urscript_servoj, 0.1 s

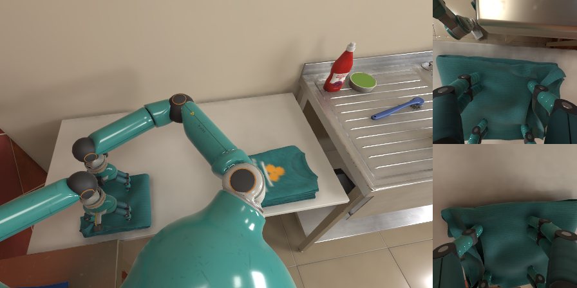R joints 117 42 -77 97 94 -87 -154, 487 -5 30, 0 0 -100, -57 -82 0, 76, tips 0 -47 145, 12 46 147, -12 46 147. L joints 123 54 -85 124 97 -79 -30, 390 57 34, 0 0 -100, 58 82 0, 78, tips 0 48 145, 12 -46 147, -12 -46 147. Torso joints 356. Base. Camera -64 35 842, 42 -43 -80, -72 -70 0
servoj([2.0474, 0.7315, -1.3526, 1.6940, 1.6342, -1.5210, -2.6931]) # right
rq_move(101) # right
set_thumb([0.000, -0.047, 0.145]) # right
set_index([0.012, 0.046, 0.147]) # right
set_middle([-0.012, 0.046, 0.147]) # right
servoj([2.1474, 0.9473, -1.4802, 2.1614, 1.6857, -1.3875, -0.5158]) # left
rq_move(98) # left
set_thumb([0.000, 0.048, 0.145]) # left
set_index([0.012, -0.046, 0.147]) # left
set_middle([-0.012, -0.046, 0.147]) # left
set_torso([0.356])
set_base([0.000, 0.000, 0.0000])

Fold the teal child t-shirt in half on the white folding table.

servoj([2.0476, 0.7206, -1.3533, 1.6777, 1.6318, -1.5203, -2.6992]) # right
rq_move(76) # right
set_thumb([0.000, -0.053, 0.145]) # right
set_index([0.012, 0.052, 0.147]) # right
set_middle([-0.012, 0.052, 0.147]) # right
servoj([2.1419, 0.9591, -1.4813, 2.1610, 1.6829, -1.3877, -0.5287]) # left
rq_move(71) # left
set_thumb([0.000, 0.055, 0.145]) # left
set_index([0.012, -0.052, 0.147]) # left
set_middle([-0.012, -0.052, 0.147]) # left
